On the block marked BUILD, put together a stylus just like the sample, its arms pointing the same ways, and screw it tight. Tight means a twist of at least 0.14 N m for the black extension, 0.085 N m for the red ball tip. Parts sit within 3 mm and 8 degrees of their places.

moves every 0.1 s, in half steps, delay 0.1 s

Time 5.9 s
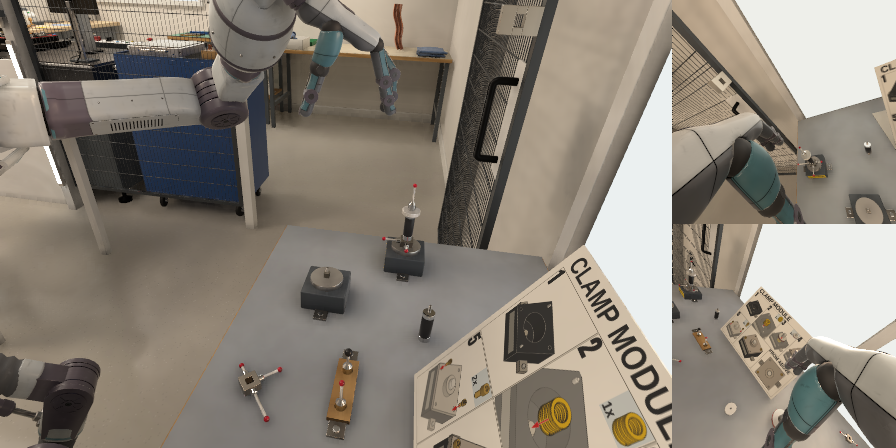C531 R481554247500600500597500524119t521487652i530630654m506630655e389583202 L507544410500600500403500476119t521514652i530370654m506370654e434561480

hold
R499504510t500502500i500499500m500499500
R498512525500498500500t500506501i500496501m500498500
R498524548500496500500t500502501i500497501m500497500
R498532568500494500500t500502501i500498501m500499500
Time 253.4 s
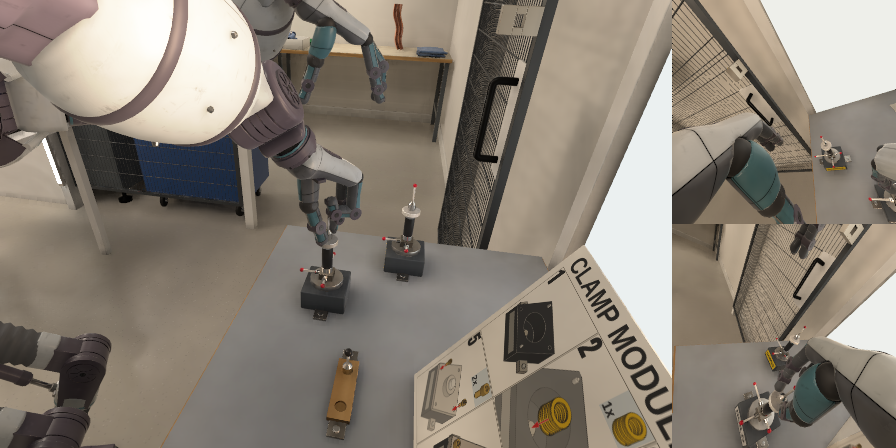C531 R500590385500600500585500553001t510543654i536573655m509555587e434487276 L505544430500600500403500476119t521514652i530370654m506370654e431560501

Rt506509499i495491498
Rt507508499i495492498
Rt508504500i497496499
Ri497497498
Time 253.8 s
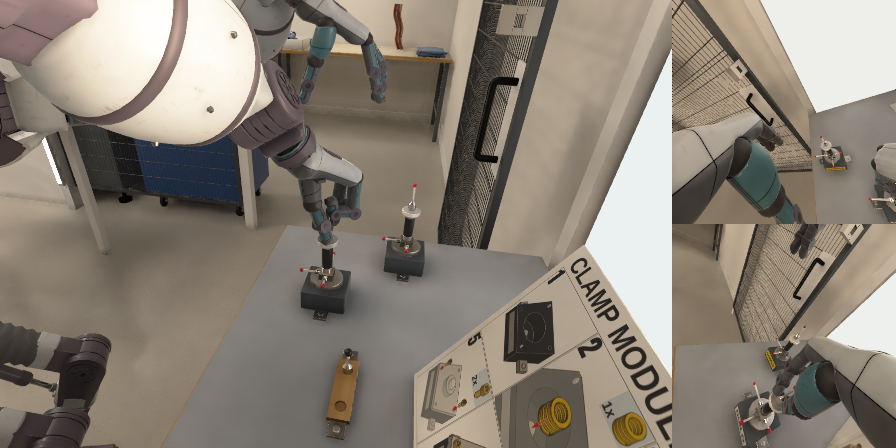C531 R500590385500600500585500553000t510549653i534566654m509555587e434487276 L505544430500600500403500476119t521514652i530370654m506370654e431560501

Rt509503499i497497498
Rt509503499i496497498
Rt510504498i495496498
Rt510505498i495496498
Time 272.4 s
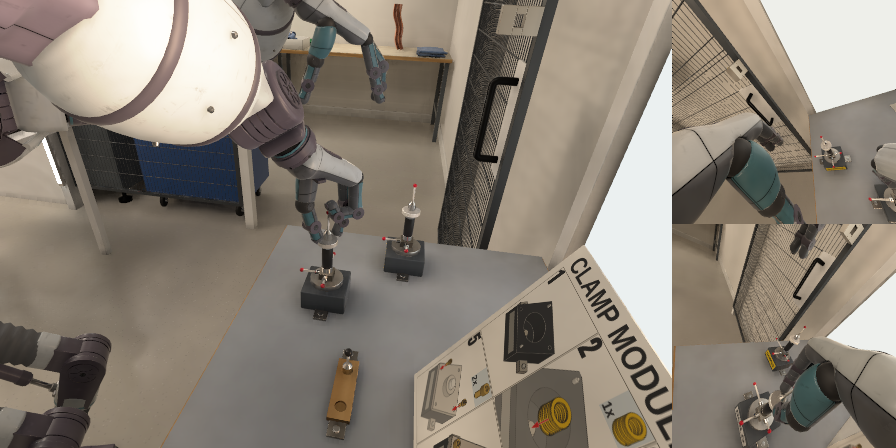C531 R500590385500600500585500553009t522538653i523578656m509555594e434487276 L505544430500600500403500476119t521514652i530370654m506370654e431560501

Re507514493
R500502500t500498500e507518490
R500502500
Re506516491
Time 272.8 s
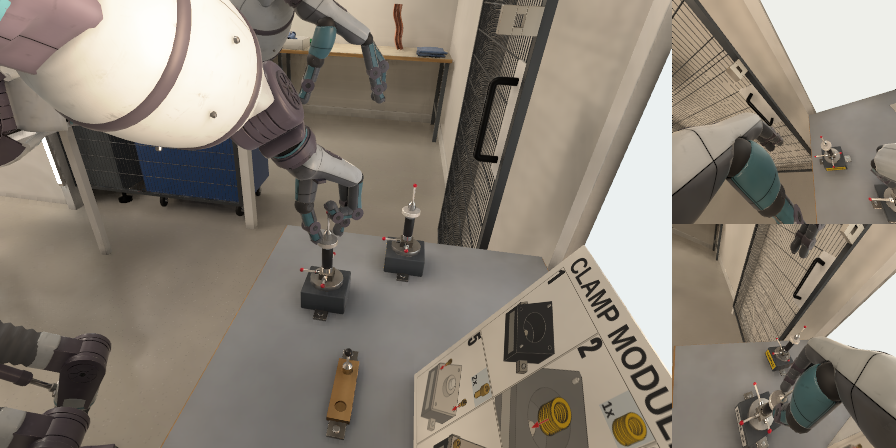C531 R501590385500600500585500553010t521536653i523579655m509554593e434489275 L505544430500600500403500476119t521514652i530370654m506370654e431560501

Re507518490
hold
R500502500
hold
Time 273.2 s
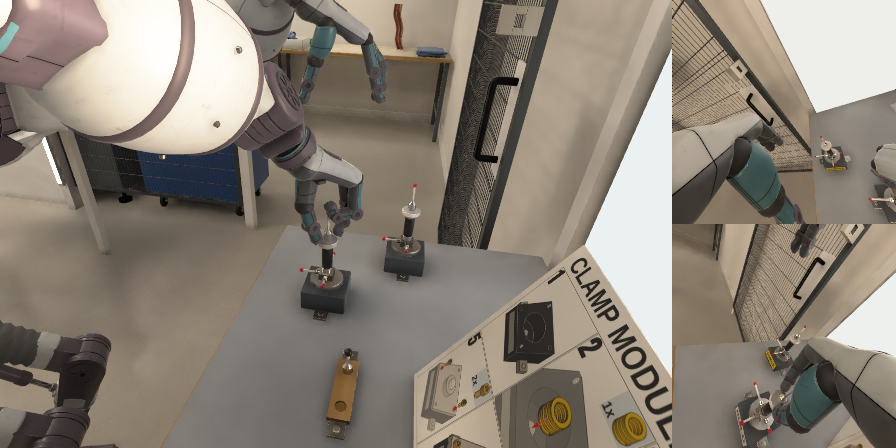C531 R501590385500600500585500553011t521536653i523580655m509554593e435492273 L505544430500600500403500476119t521514652i530370654m506370654e431560501

hold
R500502500
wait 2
R500502500
hold
Ri500501500
hold
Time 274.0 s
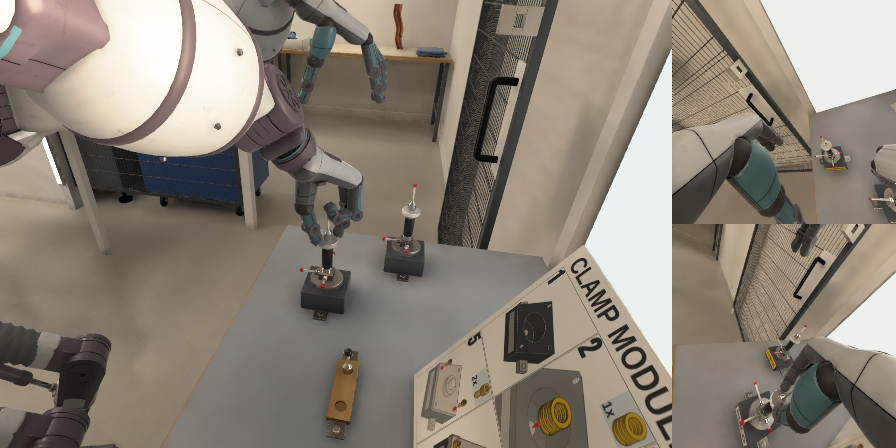C531 R500591385500600500585500553011t521536653i523581655m509554593e436492273 L505544430500600500403500476119t521514652i530370654m506370654e431560501

Ri500501501
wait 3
R500498500
Ri499500499
R500496500i499499499
R500496500
R500494500
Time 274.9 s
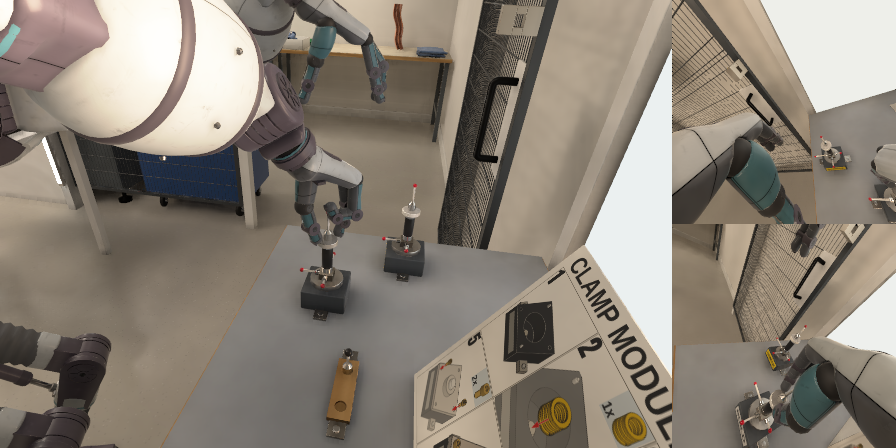C531 R500591385499600500585500553011t521536653i523580655m509554593e435492273 L505544430500600500403500476119t521514652i530370654m506370654e431560501

Ri500500501
Ri500500501
Ri500500499
Ri500500499
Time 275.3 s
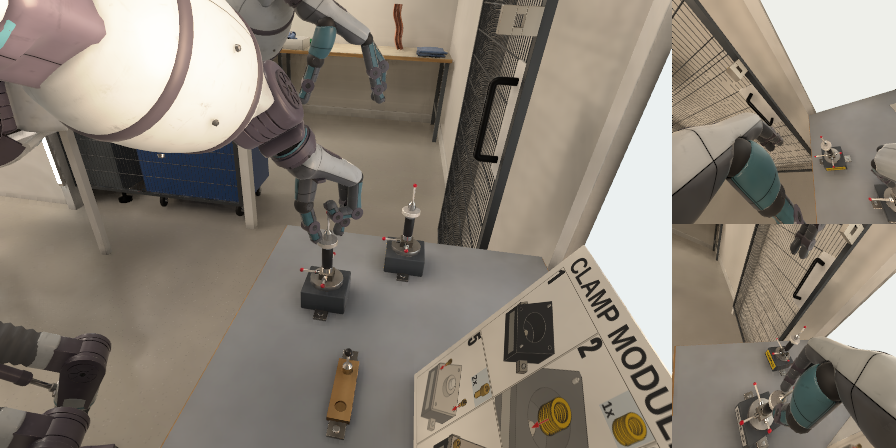C531 R500590385500600500585500553011t521536653i523580656m509554593e435492273 L505544430500600500403500476119t521514652i530370654m506370654e431560501

hold
Rt500503500i500497501
Rt500505500
Ri501495500
Rt500504500i501494500
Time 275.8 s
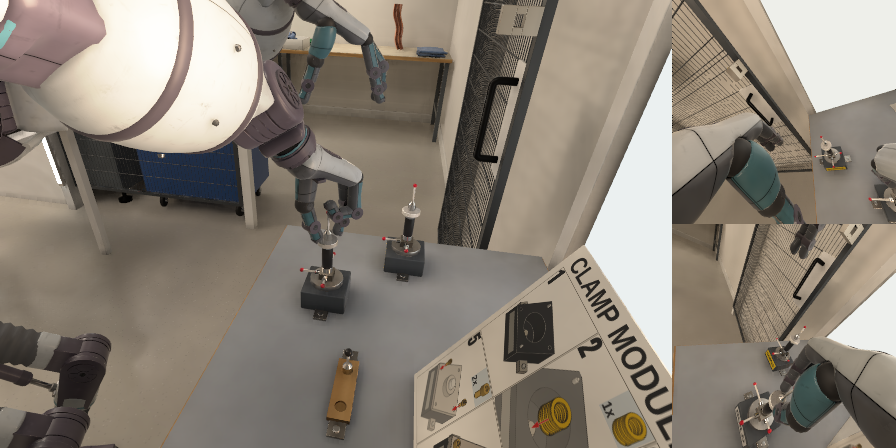C531 R500590385500600500585500553009t522537653i523579655m509554593e435492273 L505544430500600500403500476119t521514652i530370654m506370654e431560501

Rt500504500i501494500
Rt500504500i501494500
Rt500501500i500497499
Rt500504499i501494498m500500498
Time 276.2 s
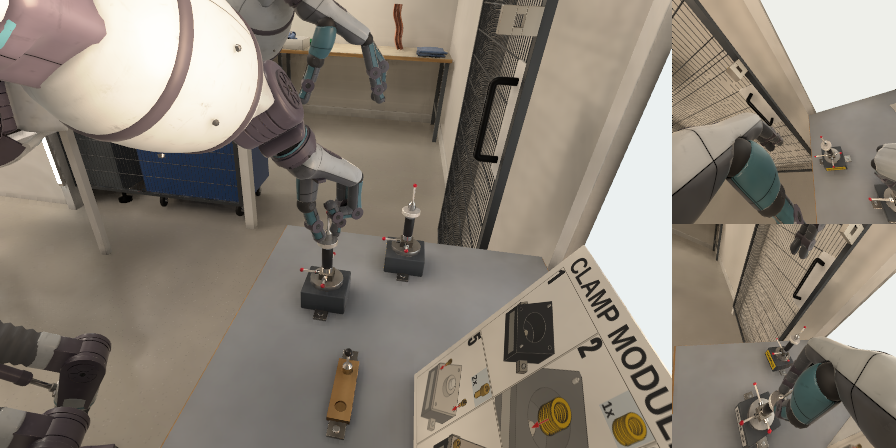C531 R500590385500600500585500553001t522542654i524573656m509554593e435492273 L505544430500600500403500476119t521514652i530370654m506370654e431560501

Rt500508497i501490496m500499496
Rt501510497i502488496
Rm500500496
Rt501510497m500500496
Rm500500496
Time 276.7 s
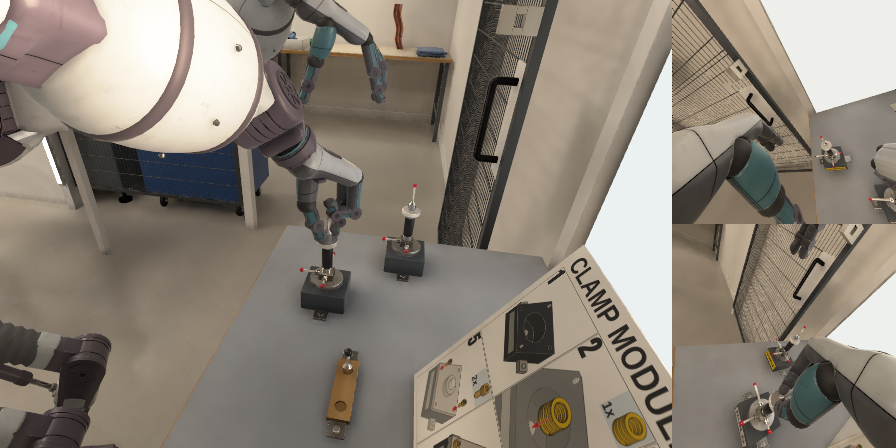C531 R501590385500600500585500553000t522543653i524572655m509554589e435492273 L505544430500600500403500476119t521514652i530370654m506370654e431560501

Rm500500496
hold
Rm500500496
hold
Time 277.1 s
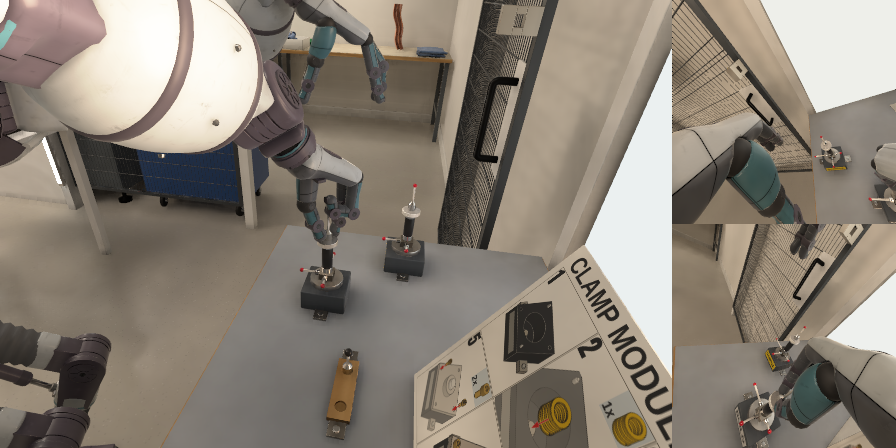C531 R500590385500600500585500553000t522543653i524572655m509554584e435492273 L505544430500600500403500476119t521514652i530370654m506370654e431560501

Rm500500496
hold
Rm500501498
hold
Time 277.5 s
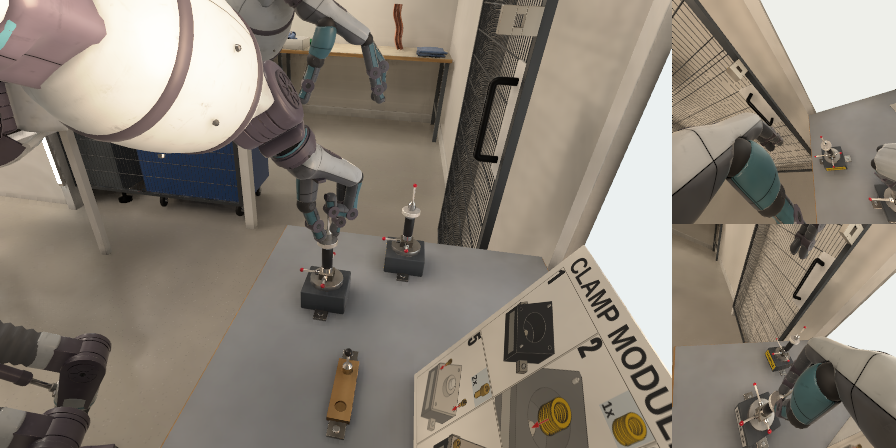C531 R500590385500600500585500553000t522543653i524572655m509554580e435492273 L505544430500600500403500476119t521514652i530370654m506370654e431560501

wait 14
R500500500500508500500
R500500500500520500500
R499500499500530500500
R500500500499532501500
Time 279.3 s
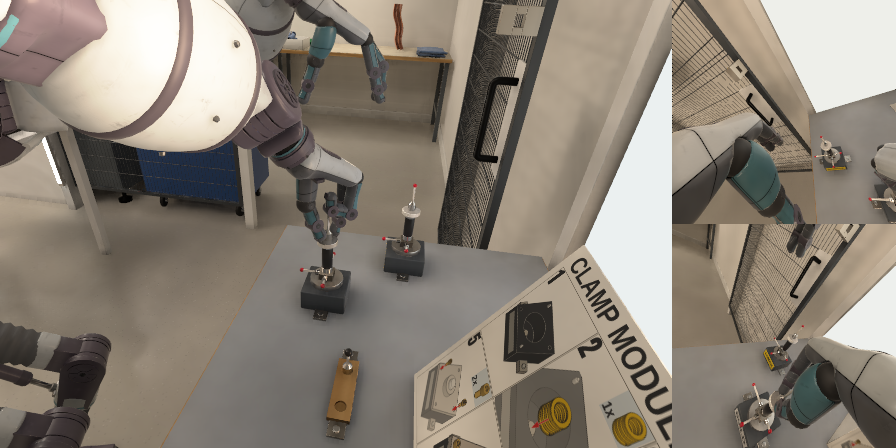C531 R500590385500600501588500548000t521543653i524572655m509555579e435491274 L505544430500600500403500476119t521514652i530370654m506370654e431560501

R500500500499534501500
R500500500497534500500
R500500500500488500500
hold
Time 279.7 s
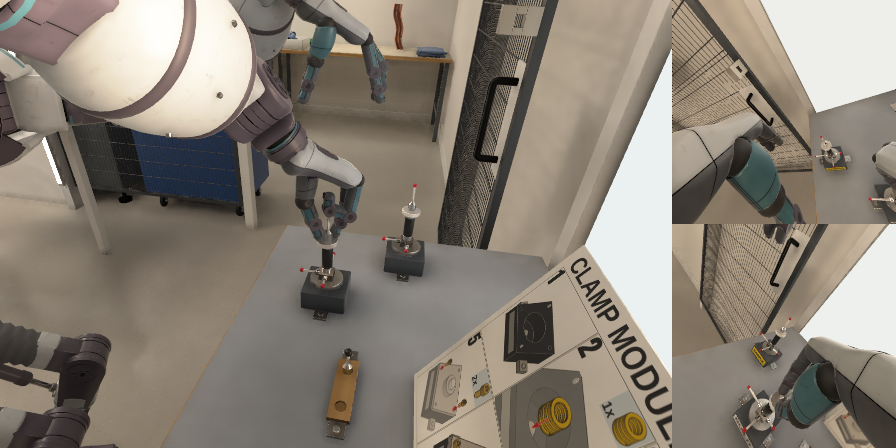C531 R501590385499600501597500526000t520543653i525571655m509555579e436487279 L505544430500600500403500476119t521514652i530370654m506370654e431560501

hold
hold
hold
R499500501t501505499i500495499
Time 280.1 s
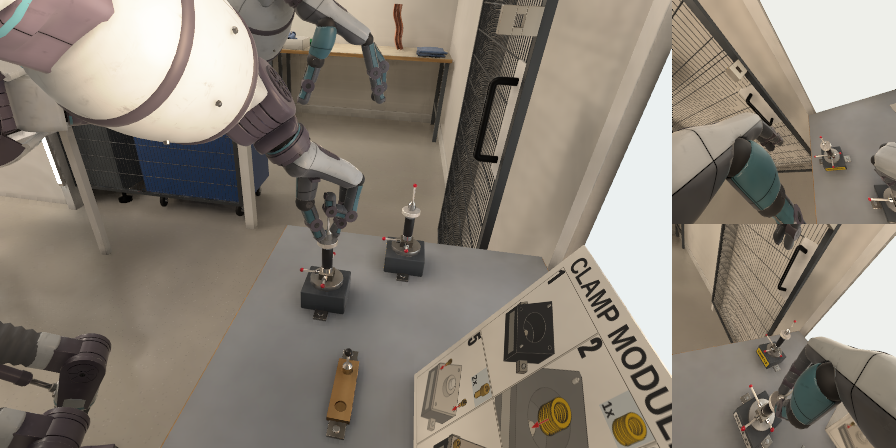C531 R501590385499600501593500537000t521543653i525571655m509555579e436489277 L505544430500600500403500476119t521514652i530370654m506370654e431560501

Rt501500500i500501500
Rt500499500
hold
Rt500499500i500500499
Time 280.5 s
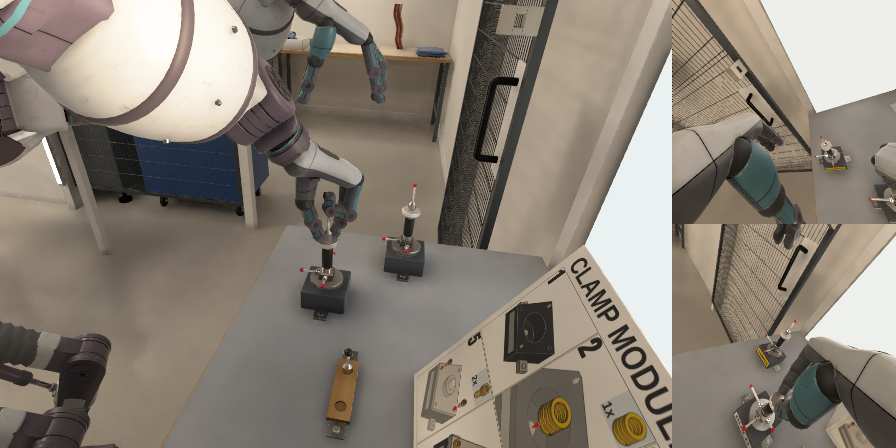C531 R500590385499600501593500537002t521542653i524573655m509555579e436489277 L505544430500600500403500476119t521514652i530370654m506370654e431560501

Rt500499500i500501500
Rt501498500i500502500
hold
Rt500499500i499502500m500500502
Rm500497505
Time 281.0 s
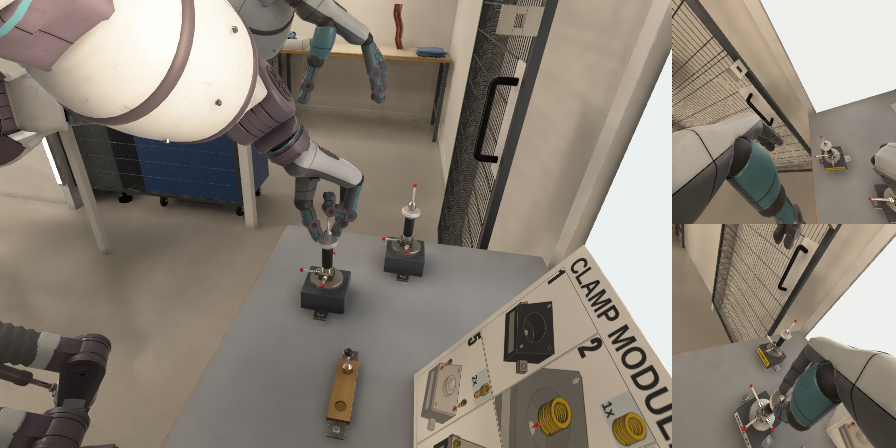C531 R500590386499600501593500537005t521539653i524575655m509555579e436489277 L505544430500600500403500476119t521514652i530370654m506370654e431560501

Rm500499508
Rm500500506
Rm500500504
Rm500500504
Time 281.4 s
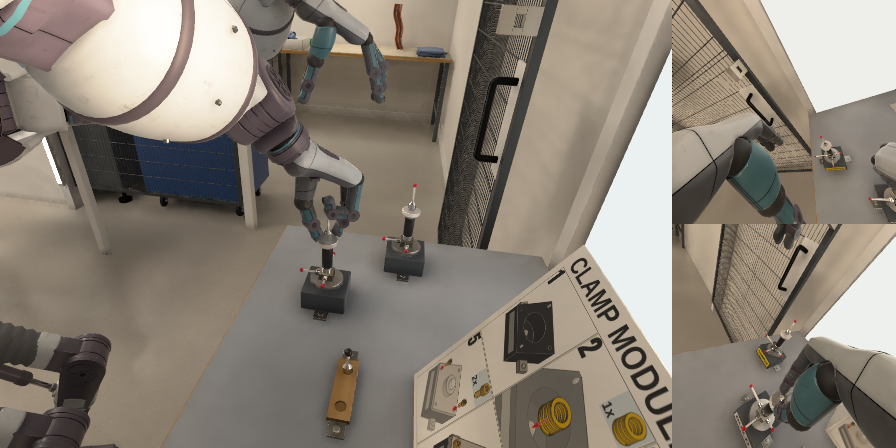C531 R500590386499600501593500537005t521539653i524576655m509553586e436489277 L505544430500600500403500476119t521514652i530370654m506370654e431560501

Rm500501504
Rm499501505
Rm499501506
Rm499502505
hold
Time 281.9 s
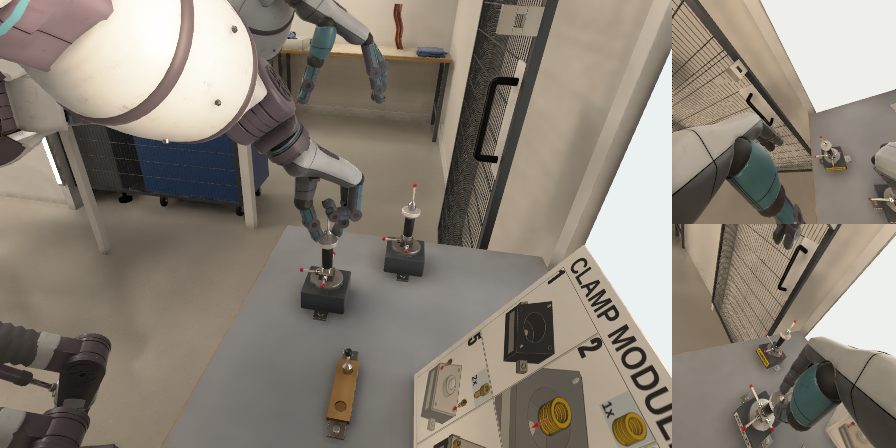C531 R500590385499600501593500537006t521539653i524576655m508554592e436489277 L505544430500600500403500476119t521514652i530370654m506370654e431560501

Rm500501501
hold
R501500499500498500500
Rm501500499
R501500499500498500500m501500498
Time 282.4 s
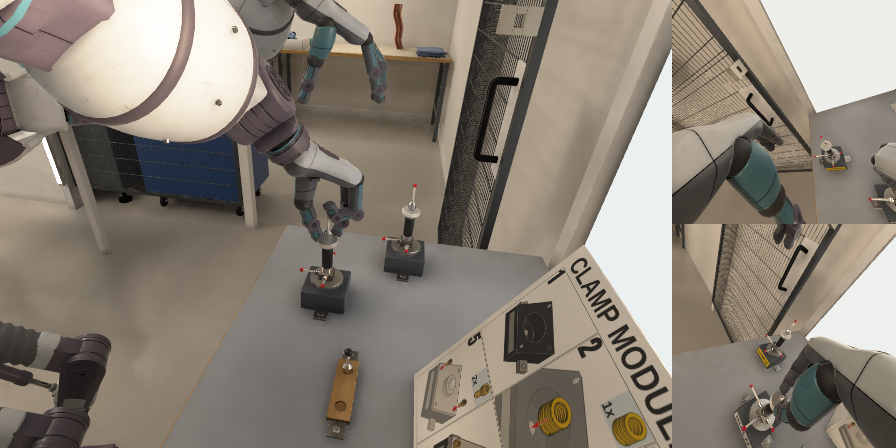C531 R500590386499600501593500537006t521539653i524576655m508555595e436489277 L505544430500600500403500476119t521514652i530370654m506370654e431560501

Rm500499498
Rt501500500
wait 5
Rt500503500i501496500
Rt500505500i501495500
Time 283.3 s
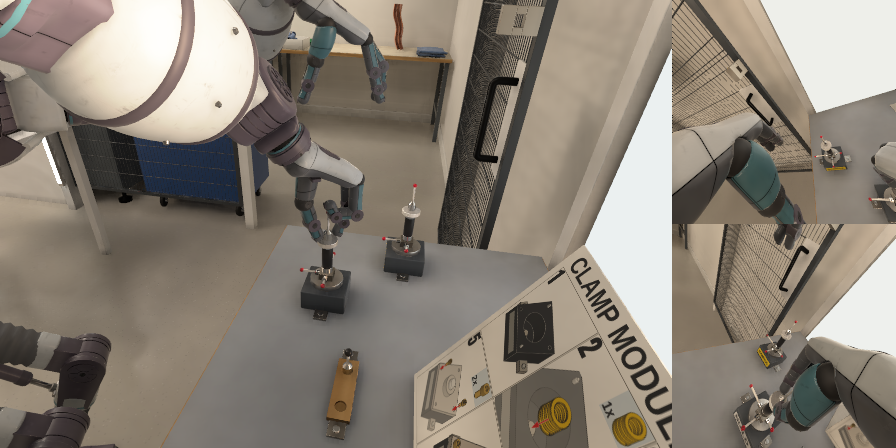C531 R501590385499600501592500538006t522539653i524576655m508555593e436489276 L505544430500600500403500476119t521514652i530370654m506370654e431560501

Ri501495500
Rt499500500i500497500
Rt500504499i500496499m500500499
Rt501508497i501492497m500500496
Rt501511497i502489496
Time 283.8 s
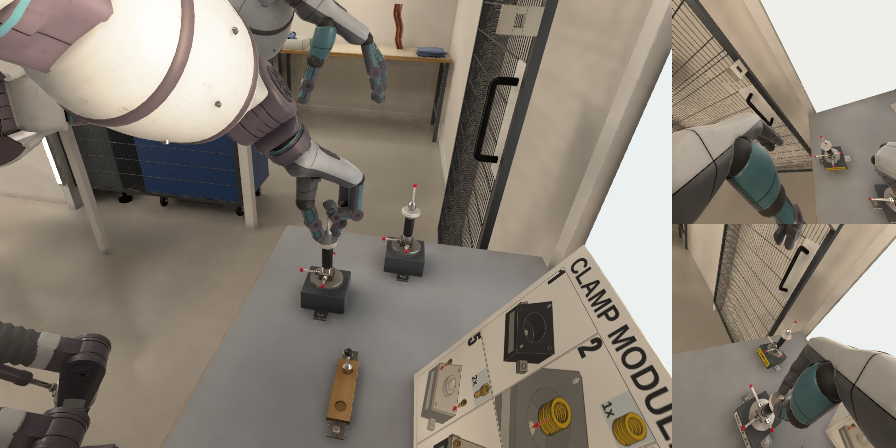C531 R501590385499600501592500538002t521541654i524572655m508554593e436489276 L505544430500600500403500476119t521514652i530370654m506370654e431560501

Rm500500496
Rt501511497m500500496
Rm500500496
Rm500500496
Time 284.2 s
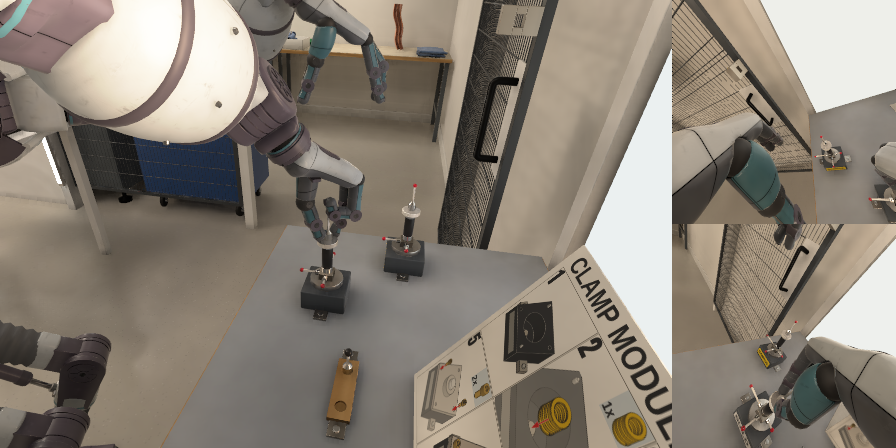C531 R501590385499600501592500538000t522542653i524571655m508555587e436489276 L505544430500600500403500476119t521514652i530370654m506370654e431560501

hold
Rm500500496
hold
Rm501500496
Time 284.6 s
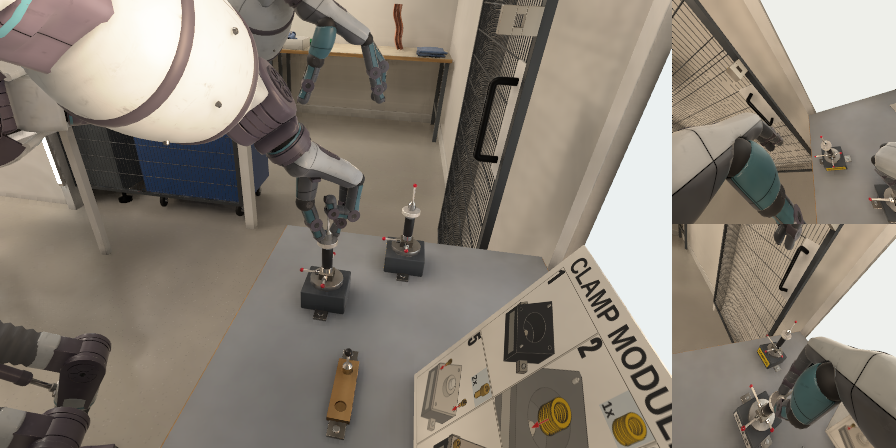C531 R501590385499600501592500538000t522542653i525571655m508555583e436489276 L505544430500600500403500476119t521514652i530370654m506370654e431560501

hold
Rm500501498
hold
hold
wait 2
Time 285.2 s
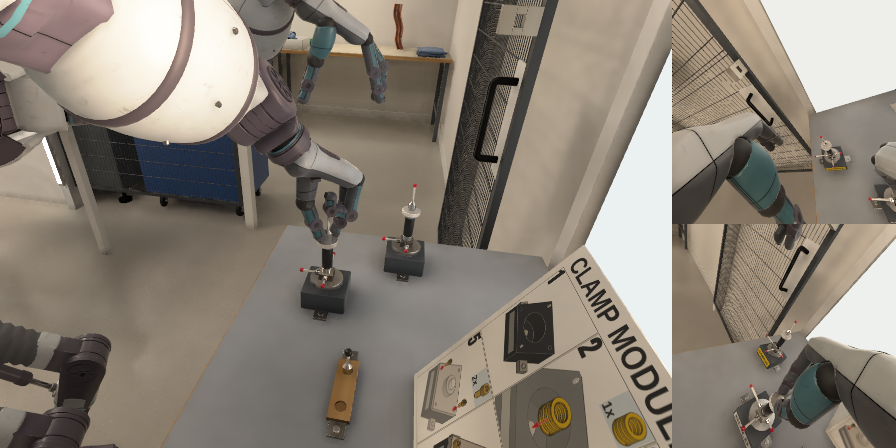C531 R501590385499600501592500538001t522542653i525571655m509556579e436489276 L505544430500600500403500476119t521514652i530370654m506370654e431560501

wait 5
R499500499500504500500
R499500499500512500500
R500500500500520500500
R500500500500524500500
R500500500500524500500
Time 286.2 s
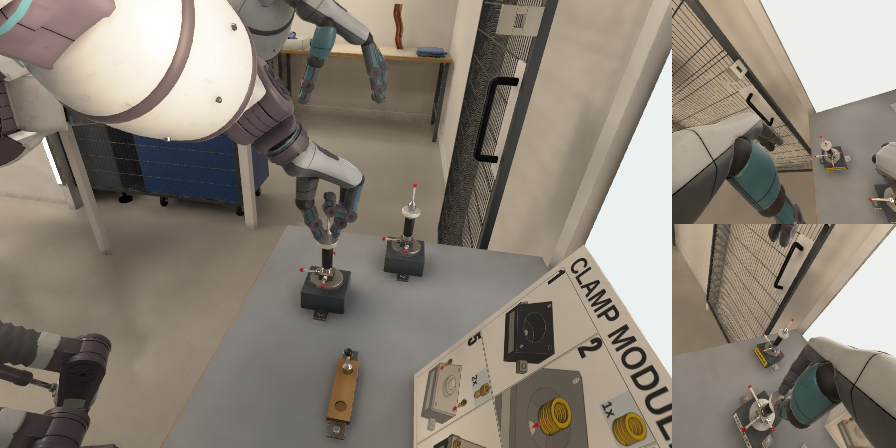C531 R501590385499600501594500533000t522543653i525571655m509556579e436488278 L505544430500600500403500476119t521514652i530370654m506370654e431560501

R500500500500522500500
R500500500499522501500
R500500500497524500500
R500500500497524500500
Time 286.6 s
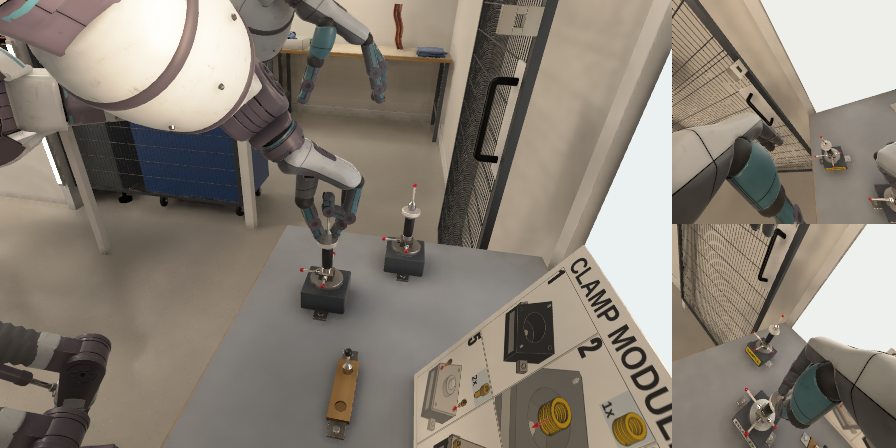C531 R501590385500600502598500518000t520543653i525571655m509556579e437485282 L505544430500600500403500476119t521514652i530370654m506370654e431560501

R500500500500490500500
hold
R501500496503488500500
hold
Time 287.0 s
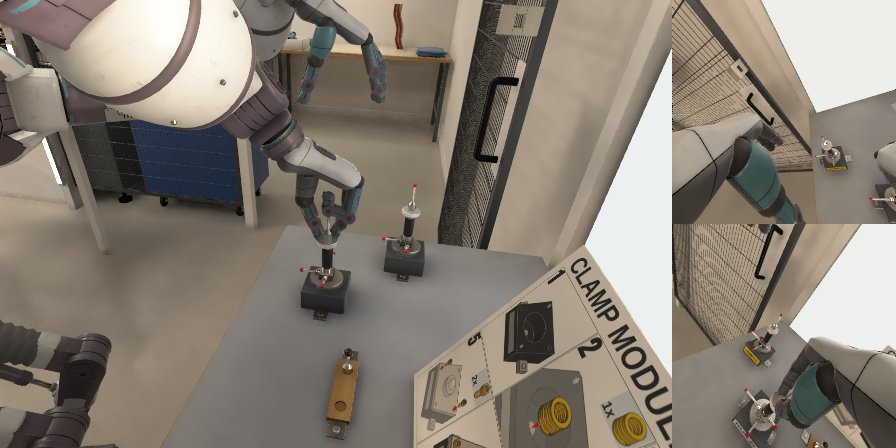C531 R501590385499600501599501515000t520543653i525571655m509556579e437485282 L505544431500600500403500476119t521514652i530370654m506370654e431560501

hold
R500500500t501505499i500495499
Rt501500500i501500500
Rt500499500i500501500
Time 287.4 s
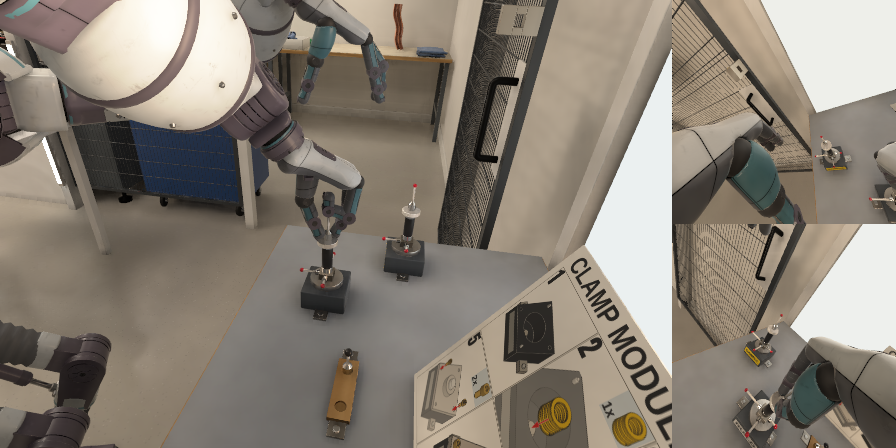C531 R501590386499600502599500515000t521543653i525571655m509556579e437485282 L505544430500600500403500476119t521514652i530370654m506370654e431560501

hold
Rt500499500i499501500
Ri500501500
Rt500498500i500502500
hold
Rm500500501
Rt501500500i499502500m500500502
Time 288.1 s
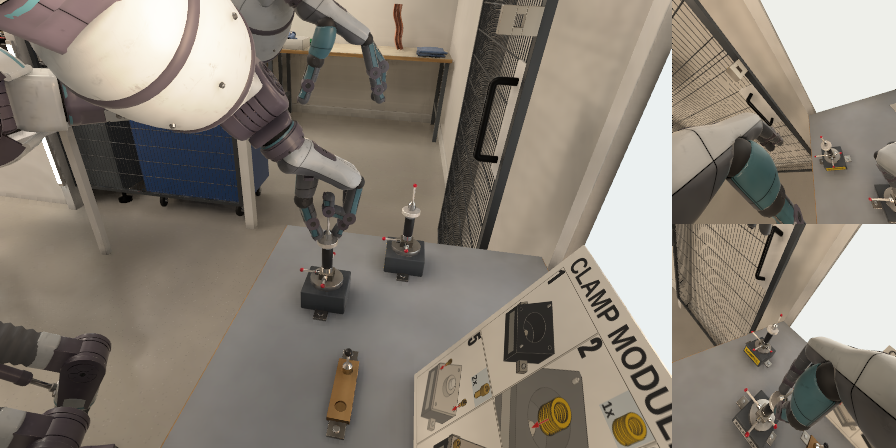C531 R501590385499600502599500515005t521540653i525574655m509556579e437485282 L505544430500600500403500476119t521514652i530370654m506370654e431560501

Rm500499508
Rm500499506
Rm500499509
Rm500500506
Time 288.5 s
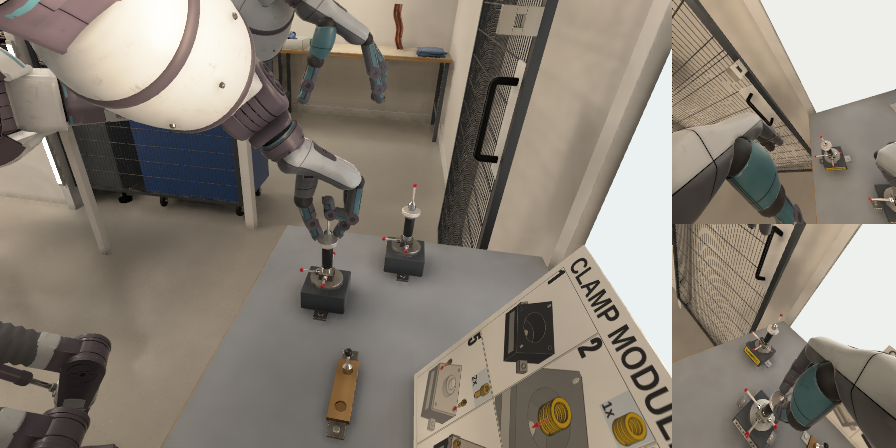C531 R501590385499600502599500515006t521539653i524576655m509555586e437485282 L505544430500600500403500476119t521514652i530370654m506370654e431560501

Rm500500506
hold
hold
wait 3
R500500500497494500500t500497500i499504500e503508494
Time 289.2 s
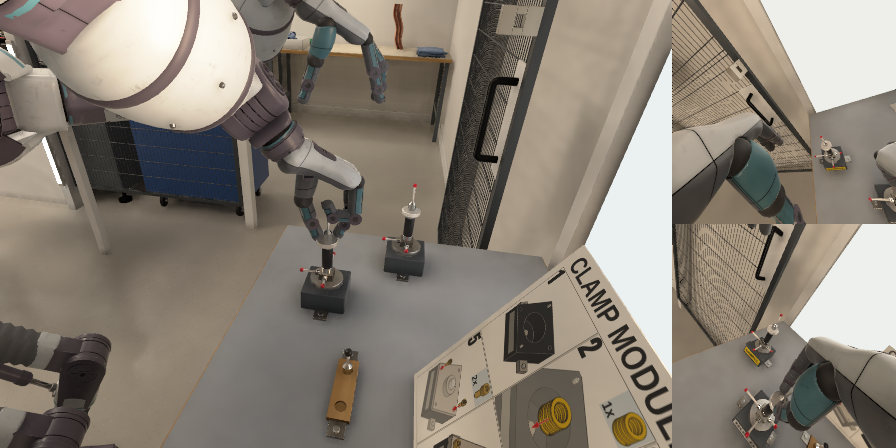C531 R501590385499600502599500515006t521539653i524576655m509554592e437485282 L505544430500600500403500476119t521514652i530370654m506370654e431560501

R500500500496486499500t500499500i500502500e507520484
R500500500496478499500t500497500i499504500e509538467
R500500500499474499500t500499500i500501500e508550455
R500502497500470500500t500498500i499502500
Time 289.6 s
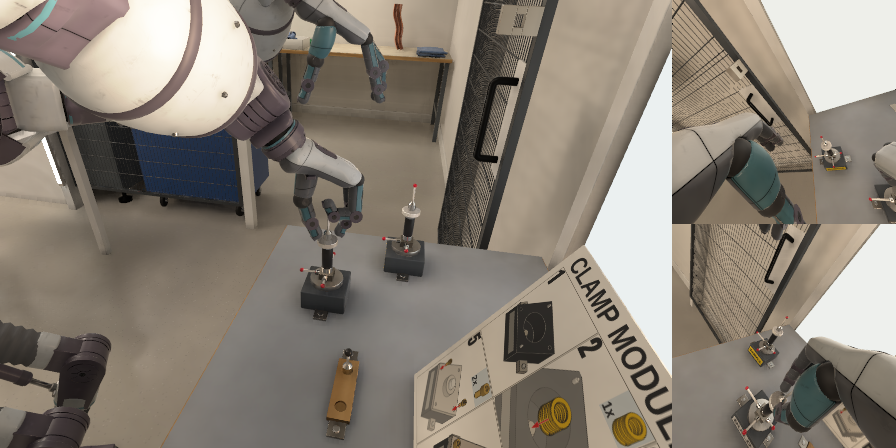C531 R501590385500600500597500523009t521537653i523579655m509554593e438489279 L505544430500600500403500476119t521514652i530370654m506370654e431560501

R501500499500470500500i500501500
R500498500501470501500t500498500i500502500
R499498501501470501500i500501500
R501500499501470501500
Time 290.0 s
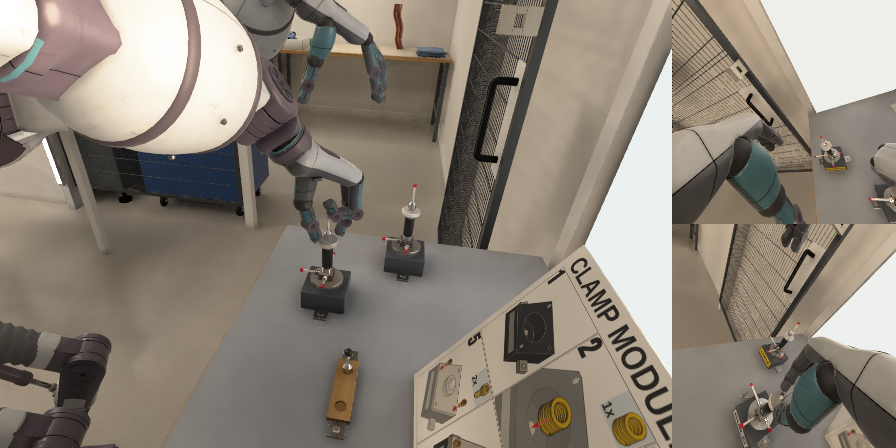C531 R500590385500600499589500545012t521535653i523581655m509554593e437495273 L505544430500600500403500476119t521514652i530370654m506370654e431560501

R503500500501470499500
R501500501501470499500
R500500500500470500500
R500500500501468501500
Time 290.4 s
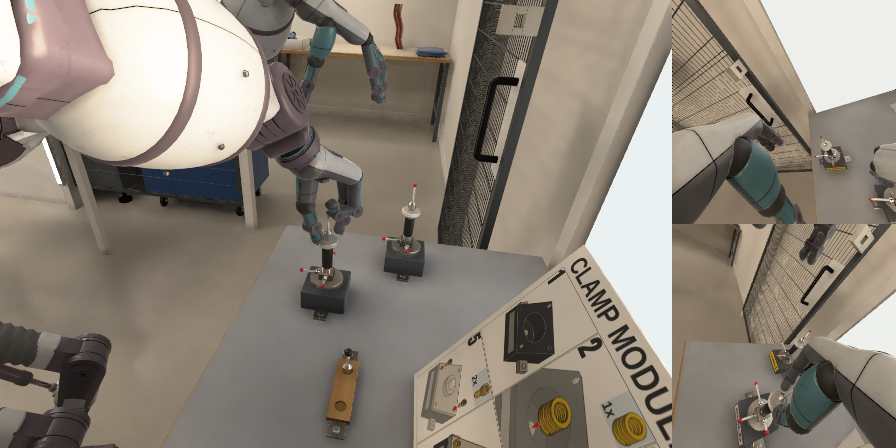C531 R501590385501600500579500561013t521535653i523581655m509554593e437498269 L505544430500600500403500476119t521514652i530370654m506370654e431560501

R500502500501468501500t501501500i500499500
R500502500501470501500
R500502500500470500500t500501500
R500500500500470500500t500501500
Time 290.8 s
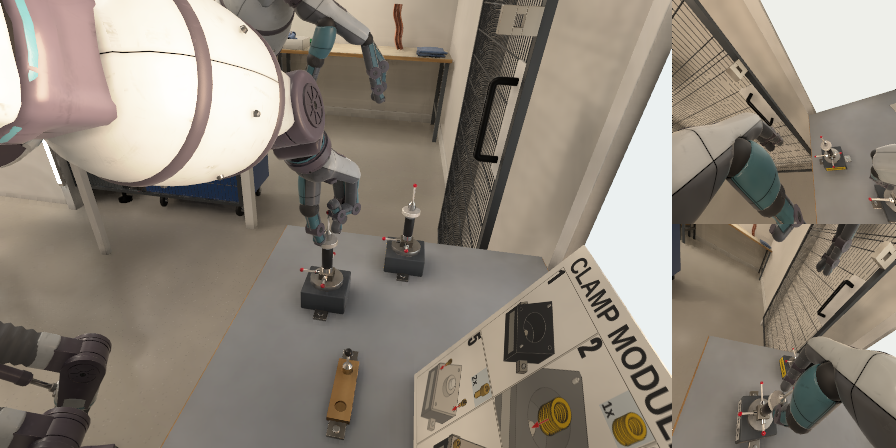C531 R501590385500600500562500578012t522535653i523580655m509554593e437503266 L505544430500600500403500476119t521514652i530370654m506370654e431560501

R501502499501470501500t500501500i500499500
R501500499501476501500
R500502500499482501500
R500500500500490500500
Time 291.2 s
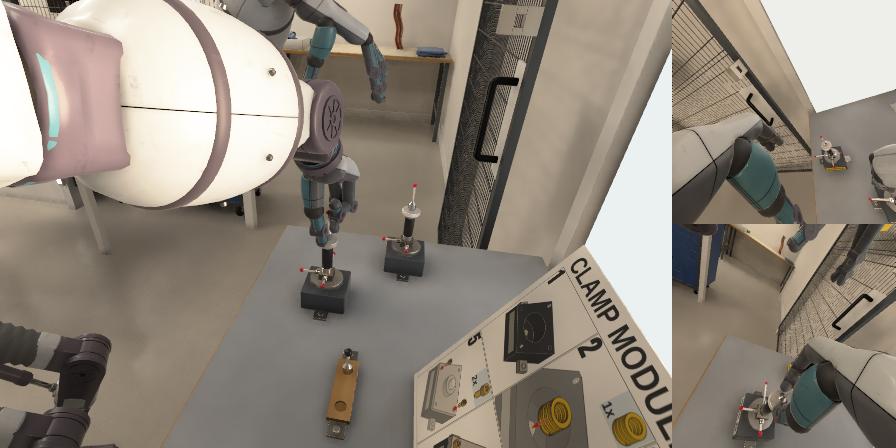C531 R501590385500600500547500588010t522536653i523580655m509554593e439509263 L505544430500600500403500476119t521514652i530370654m506370654e431560501

hold
hold
hold
hold
hold
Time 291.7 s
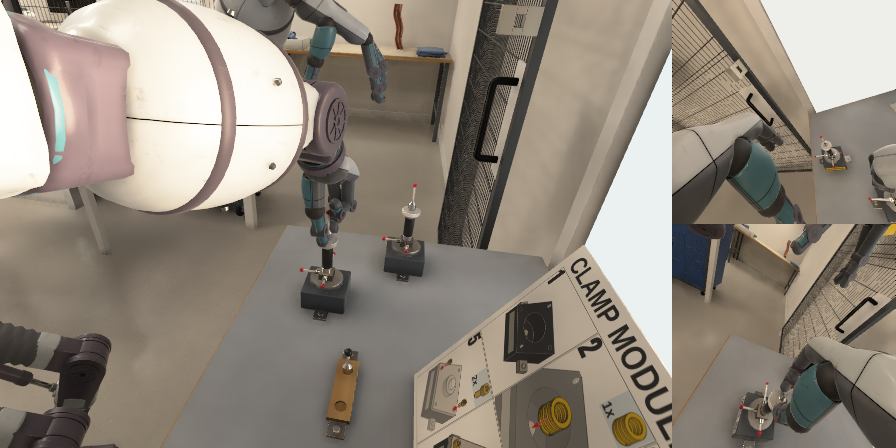C531 R501590385500600500544500590010t522536653i523579655m509554593e439510263 L505544430500600500403500476119t521514652i530370654m506370654e431560501

Rt500501500i500499500
R499502501t500504499i500495499m500500499
Rt500501500i500498500m500500501
R500502500499500501500t500503500i501496500
Rt499503500i500497500m500500501
Rt500504500i501495500
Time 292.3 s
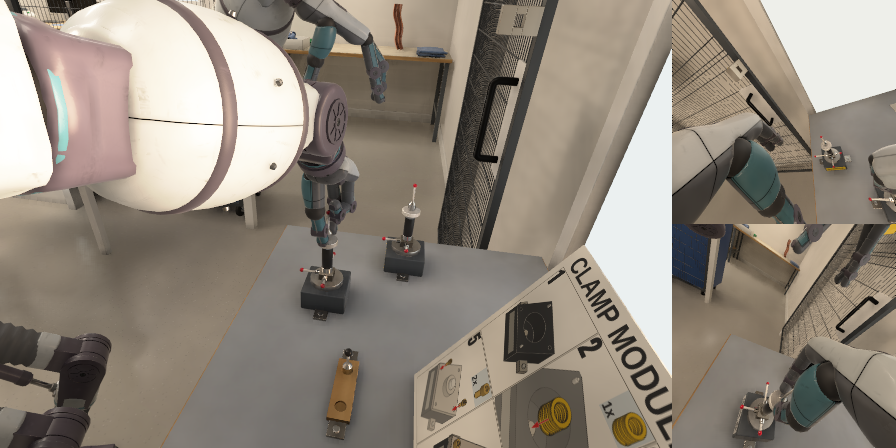C531 R501590385500600500544500590006t522539653i524576655m509554593e439510263 L505544430500600500403500476119t521514652i530370654m506370654e431560501

Rt500504500i500496500
Rt500501500i500499500
Rt501507498i501492497m500500497
Rt501514495i502485494m500499496
Rt502517494i503482493m500499496
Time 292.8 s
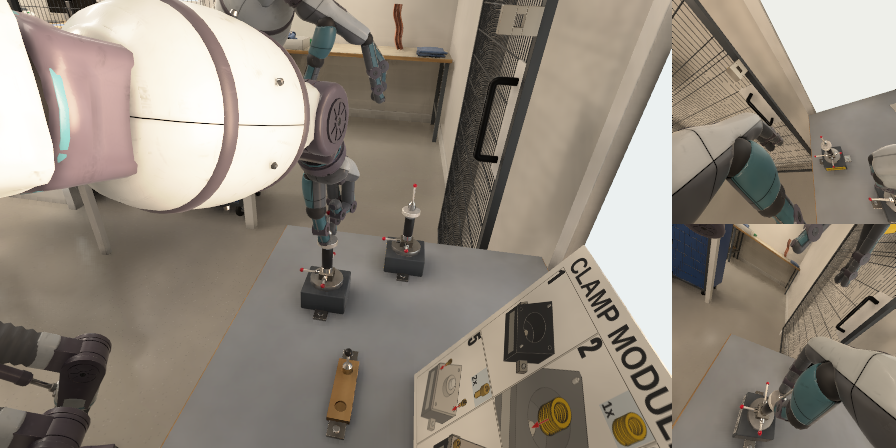C531 R501590385500600500544500590002t521542653i524574655m509554593e439510263 L505544430500600500403500476119t521514652i530370654m506370654e431560501

Rm500500496
Rt502517494i503481493m500500496
Rm500500496
Rm500500496
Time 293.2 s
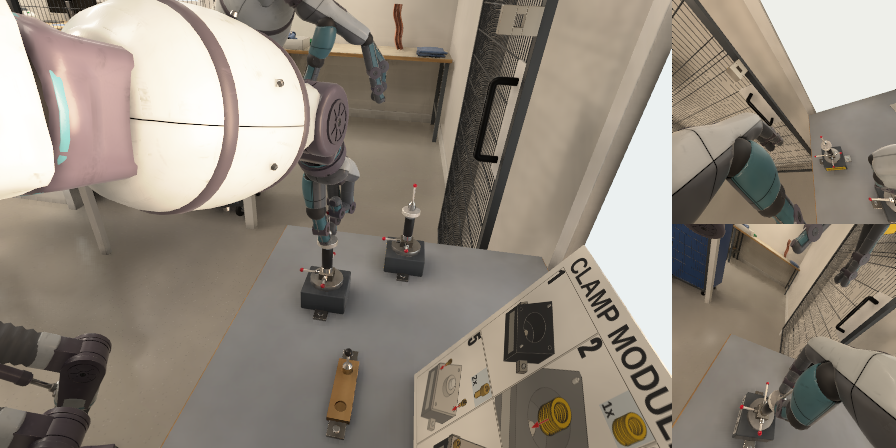C531 R501590385500600500544500590001t522542653i524573655m509554587e439510263 L505544430500600500403500476119t521514652i530370654m506370654e431560501

hold
Rm500500496
hold
Rm500500497
